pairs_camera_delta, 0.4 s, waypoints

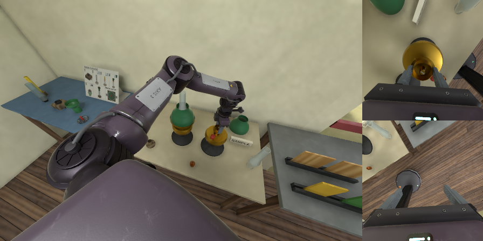R 446 255 146, 0 67 74, 72 51 -46, 110. L 231 46 743, 0 67 74, -1 74 -67, 52. Base. Head 44 48. Camera 798, 0 -67 -74

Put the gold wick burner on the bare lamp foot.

R: position x=+0 y=-1 z=+0 rotation rx=+0.0 ry=+0.1 rz=-0.1 | L: position x=+0 y=-1 z=+0 rotation rx=+0.0 ry=+35.1 rz=+38.8 grip=+15 | base forward=+0 left=+0 turn_left=+0.0
